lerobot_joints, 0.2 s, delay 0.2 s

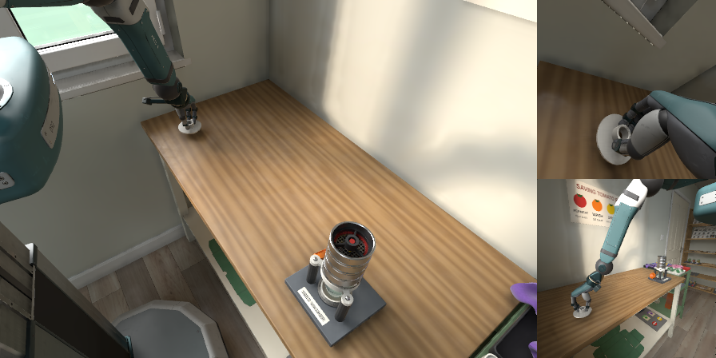R joints -55 93 64 -14 0, 407 516 45, 0 0 -100, 58 81 0, 20, tips 14 26 124, 21 62 125, 4 61 125. Torso joints 938. Camera 259 -436 718, 30 62 -72, 90 -43 0
{"j1.pos": -54.6, "j2.pos": 93.0, "j3.pos": 64.3, "j4.pos": -14.3, "j5.pos": 0.2, "grip.pos": 21, "thumb_x.pos": 14.3, "thumb_y.pos": 26.1, "thumb_z.pos": 124.3, "index_x.pos": 21.4, "index_y.pos": 61.8, "index_z.pos": 124.9, "middle_x.pos": 3.6, "middle_y.pos": 61.0, "middle_z.pos": 125.3, "t1.pos": 937.7}

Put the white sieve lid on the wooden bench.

{"j1.pos": -54.7, "j2.pos": 94.6, "j3.pos": 62.5, "j4.pos": -14.0, "j5.pos": 0.2, "grip.pos": 6, "thumb_x.pos": 16.3, "thumb_y.pos": 39.1, "thumb_z.pos": 121.3, "index_x.pos": 20.8, "index_y.pos": 54.3, "index_z.pos": 122.4, "middle_x.pos": 4.6, "middle_y.pos": 55.0, "middle_z.pos": 123.3, "t1.pos": 937.7}
